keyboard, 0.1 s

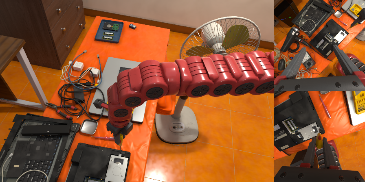R -9 717 323, 1 100 -1, 63 0 78, 18. L -108 504 55, -26 90 35, 79 -1 61, 80. Camera 902, 6 80 60, 100 -7 0

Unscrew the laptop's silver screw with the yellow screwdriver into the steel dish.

R> d1 e13 x17
